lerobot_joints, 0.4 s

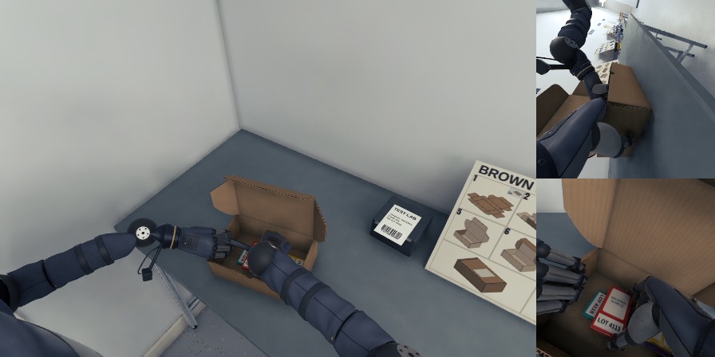R joints 49 22 -82 94 19 -58 81, 520 28 874, -2 26 -96, 99 10 1, 58, tips 17 -3 125, 16 94 127, 6 45 63, -10 43 56, -22 42 51. L joints 6 38 -29 101 -100 35 84, 495 140 878, 63 -19 -75, 2 97 -23, 5, tips 16 -38 123, 20 -58 123, 4 -58 124, -13 -61 121, -28 -65 109. Torso joints 806. Base. Camera 114 -277 1655, 61 39 -69, 46 -88 -9
{"right_j1.pos": 48.7, "right_j2.pos": 22.5, "right_j3.pos": -82.0, "right_j4.pos": 93.6, "right_j5.pos": 19.0, "right_j6.pos": -58.1, "right_j7.pos": 81.0, "right_grip.pos": 60, "right_thumb_x.pos": 16.6, "right_thumb_y.pos": -2.8, "right_thumb_z.pos": 125.1, "right_index_x.pos": 15.6, "right_index_y.pos": 94.4, "right_index_z.pos": 126.9, "right_middle_x.pos": 6.2, "right_middle_y.pos": 45.3, "right_middle_z.pos": 62.9, "right_ring_x.pos": -10.2, "right_ring_y.pos": 42.9, "right_ring_z.pos": 55.9, "right_little_x.pos": -22.1, "right_little_y.pos": 42.1, "right_little_z.pos": 50.6, "left_j1.pos": 5.8, "left_j2.pos": 38.4, "left_j3.pos": -29.1, "left_j4.pos": 100.9, "left_j5.pos": -99.8, "left_j6.pos": 35.5, "left_j7.pos": 84.2, "left_grip.pos": 5, "left_thumb_x.pos": 15.5, "left_thumb_y.pos": -38.3, "left_thumb_z.pos": 123.4, "left_index_x.pos": 20.3, "left_index_y.pos": -58.0, "left_index_z.pos": 122.9, "left_middle_x.pos": 4.4, "left_middle_y.pos": -58.2, "left_middle_z.pos": 124.3, "left_ring_x.pos": -12.8, "left_ring_y.pos": -60.6, "left_ring_z.pos": 121.0, "left_little_x.pos": -28.0, "left_little_y.pos": -64.9, "left_little_z.pos": 108.9, "t1.pos": 806.5, "forward.pos": 0.0, "left.pos": 0.0, "turn_left.pos": 0.0}

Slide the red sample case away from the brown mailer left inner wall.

{"right_j1.pos": 48.6, "right_j2.pos": 22.0, "right_j3.pos": -82.2, "right_j4.pos": 92.0, "right_j5.pos": 19.5, "right_j6.pos": -57.4, "right_j7.pos": 80.5, "right_grip.pos": 44, "right_thumb_x.pos": 14.6, "right_thumb_y.pos": 40.6, "right_thumb_z.pos": 122.2, "right_index_x.pos": 17.6, "right_index_y.pos": 56.2, "right_index_z.pos": 125.5, "right_middle_x.pos": 6.2, "right_middle_y.pos": 45.4, "right_middle_z.pos": 62.9, "right_ring_x.pos": -10.3, "right_ring_y.pos": 43.1, "right_ring_z.pos": 55.7, "right_little_x.pos": -21.7, "right_little_y.pos": 42.1, "right_little_z.pos": 50.5, "left_j1.pos": 5.3, "left_j2.pos": 36.4, "left_j3.pos": -29.2, "left_j4.pos": 95.4, "left_j5.pos": -90.9, "left_j6.pos": 33.9, "left_j7.pos": 74.1, "left_grip.pos": 0, "left_thumb_x.pos": 20.5, "left_thumb_y.pos": -73.3, "left_thumb_z.pos": 104.4, "left_index_x.pos": 20.4, "left_index_y.pos": -46.7, "left_index_z.pos": 118.1, "left_middle_x.pos": 4.2, "left_middle_y.pos": -46.9, "left_middle_z.pos": 119.8, "left_ring_x.pos": -11.8, "left_ring_y.pos": -56.5, "left_ring_z.pos": 120.0, "left_little_x.pos": -27.5, "left_little_y.pos": -61.7, "left_little_z.pos": 109.1, "t1.pos": 805.3, "forward.pos": 0.0, "left.pos": 0.0, "turn_left.pos": 0.0}
